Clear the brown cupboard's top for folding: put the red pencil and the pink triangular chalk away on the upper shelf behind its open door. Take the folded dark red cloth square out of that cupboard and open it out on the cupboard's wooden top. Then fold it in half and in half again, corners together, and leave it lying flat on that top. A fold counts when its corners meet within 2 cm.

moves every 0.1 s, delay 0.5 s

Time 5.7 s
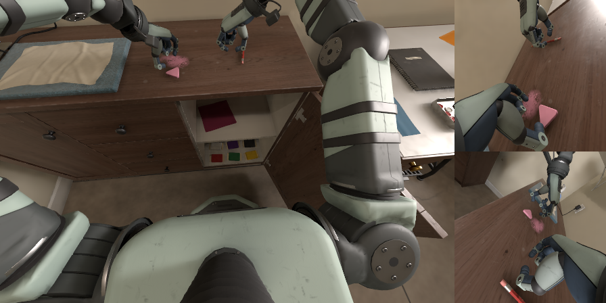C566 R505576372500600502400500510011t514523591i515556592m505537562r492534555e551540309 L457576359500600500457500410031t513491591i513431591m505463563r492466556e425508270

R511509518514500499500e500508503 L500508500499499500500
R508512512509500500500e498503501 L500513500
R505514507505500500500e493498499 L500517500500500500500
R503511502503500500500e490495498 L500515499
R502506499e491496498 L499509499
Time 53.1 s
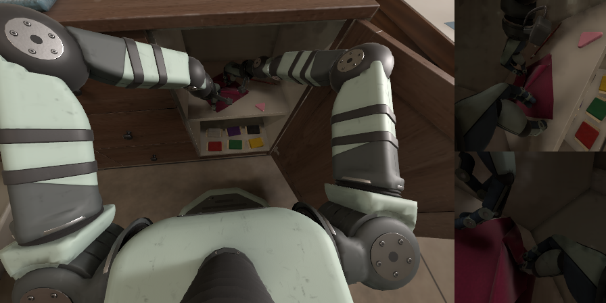C566 R501620390474594523429466562000t512532605i520539604m505541607r492536547e563549311 L488619358500600500481500402036t513485605i520437605m505437605r492466555e442529295

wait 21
L502502506
L504505512
L505508516
L505508516
L503507510500499500500
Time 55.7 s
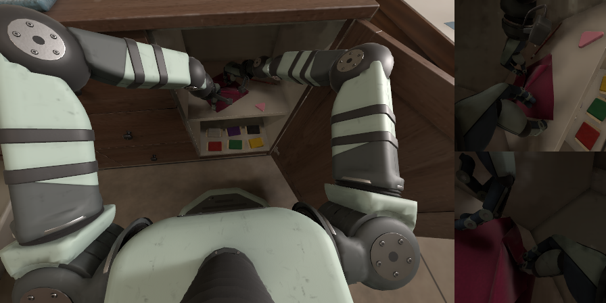C566 R501620390474594523429466562000t512532605i520539604m505541607r492536547e563549311 L488619358500600500482500402036t513485605i520437605m505437605r492466555e442530295

L501504503
L500502500
L500502499
hold
L499501499
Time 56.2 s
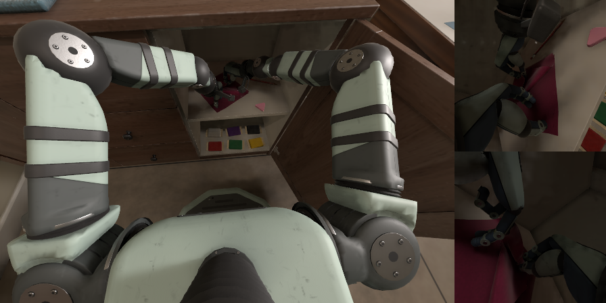C566 R501620390474594523429466562000t512532605i520539604m505541607r492536547e563549311 L491623365500600500482500402036t513485605i520437605m505437605r492466555e445534298

hold
hold
hold
hold
hold
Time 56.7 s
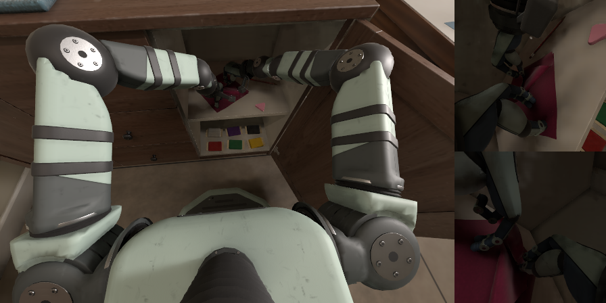C566 R501620390474594523429466562000t512532605i520539604m505541607r492536547e563549311 L491624365500600500482500402036t513485605i520437605m505437605r492466555e446536299

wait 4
L500500499
L500501500
hold
L499500499
hold
hold
hold
L500500498
L500500496
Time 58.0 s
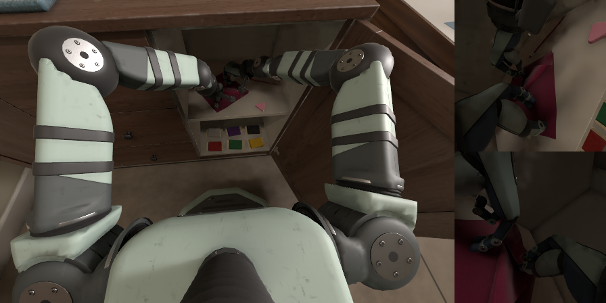C566 R501620390474594523429466562000t512532605i520539604m505541607r492536547e563549311 L491625365500600500482500402036t513485605i520437605m505437605r492466555e446536299

hold
L499500498i500499500
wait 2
Lm500499500
Lt499500500
Li501500500
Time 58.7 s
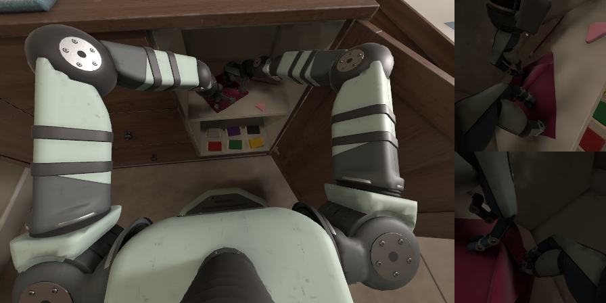C566 R501620390474594523429466562000t512532605i520539604m505541607r492536547e563549311 L491625364500600500482500402036t513485605i520437605m505437605r492466555e446536299

hold
hold
hold
hold
Lm500500501
Li499500500
hold
hold
hold
Lm500500499
hold
hold
hold
hold
Lt501500500
hold
Li501501500
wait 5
Li499500500
L500500500t500498500i499503500m500501501
Lt500499500i499501500m500499501
L500500501t500492499i500504500m500503500
L500500501t501484497i499508499m500507498r500500497
L500500501t501481495i499510498m500509497
L500499501t501484496i499510498m500508498
L500499502t501490497i500507498m500506499r500500498
L500499502i500505499m500505500r500500498
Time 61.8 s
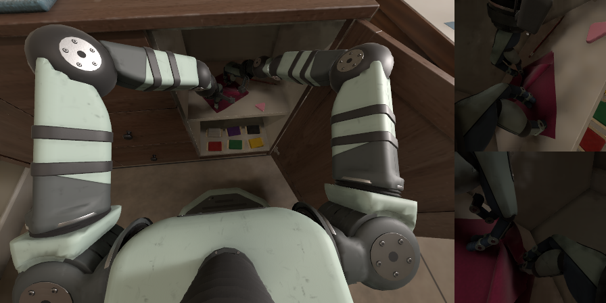C566 R501620390474594523429466562000t512532605i520539604m505541607r492536547e563549311 L490625364500600500482500402034t513484605i520438605m505437605r492466555e446536299

L500499502t500496499i500504499m500504499r500500498
Lt500496499i500504499m500504499r500500498
L500499501t500496499i500504499r500499498
Lt500495499m499503500r500499498
Li499505500m499503500r500499498
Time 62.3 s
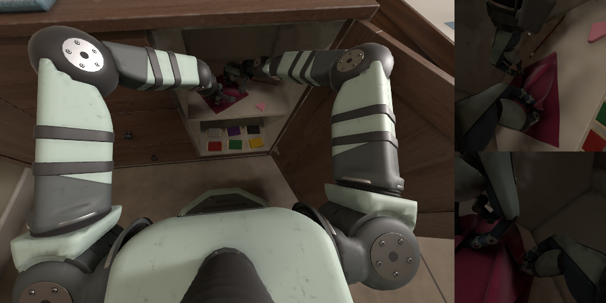C566 R501620390474594523429466562000t512532605i520539604m505541607r492536547e563549311 L491625365500600500482500402003t514464600i519449603m505447603r492466552e446536299

Lt500495498i499506499
Lt501494498m500504499r500499499
Lt501493497i499507498m500504499r500499499
Lt501492497m500504499
hold
